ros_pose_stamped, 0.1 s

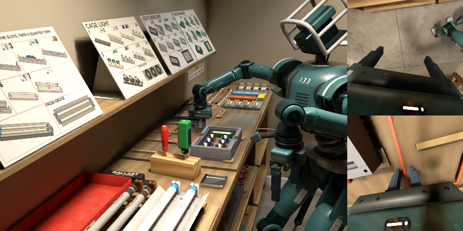R 404 -439 25, 0 -1 -100, 87 -49 0, 24. L 406 517 183, -1 0 -100, -75 -66 0, 110. Base. Camera 854 1396 675, -16 -94 -29, -98 18 -2
right_pose: {position: {x: 0.4036, y: -0.4389, z: 0.0250}, orientation: {x: 0.864, y: 0.503, z: -0.003, w: 0.004}}
right_gripper: {position: 0.0235}
left_pose: {position: {x: 0.4056, y: 0.5170, z: 0.1829}, orientation: {x: 0.911, y: -0.412, z: -0.003, w: 0.000}}
left_gripper: {position: 0.1100}
base: {forward: 0.0000, left: 0.0000, turn_left: 0.000}

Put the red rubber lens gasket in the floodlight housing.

right_pose: {position: {x: 0.4034, y: -0.4387, z: 0.0248}, orientation: {x: 0.864, y: 0.503, z: -0.002, w: 0.005}}
right_gripper: {position: 0.0238}
left_pose: {position: {x: 0.4056, y: 0.5170, z: 0.1827}, orientation: {x: 0.911, y: -0.412, z: -0.003, w: 0.000}}
base: {forward: -0.0001, left: 0.0000, turn_left: 0.000}
